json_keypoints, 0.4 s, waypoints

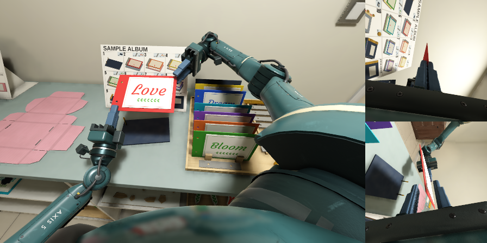R 503 -320 236, -22 92 -32, -30 25 92, 30. L 527 -89 180, 71 -58 38, -29 25 92, 1. Base. Head -36 44. Camera 96 -48 486, 58 -42 -70, -59 -81 0
{"right": {"points": [529.9, -430.8, 274.1, 510.7, -326.6, 212.5, 495.6, -314.1, 258.9]}, "left": {"points": [441.0, -18.4, 134.3, 523.6, -85.9, 190.2, 529.8, -91.2, 170.6]}, "base": [0.0, 0.0, 0.000], "head": [-0.627, 0.768]}

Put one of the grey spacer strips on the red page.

{"right": {"points": [472.9, -531.7, 287.5, 476.3, -457.4, 190.0, 450.3, -429.8, 223.1]}, "left": {"points": [432.1, -9.8, 121.2, 530.0, -76.3, 143.0, 532.6, -76.1, 122.7]}, "base": [-0.2, -0.1, 0.000]}
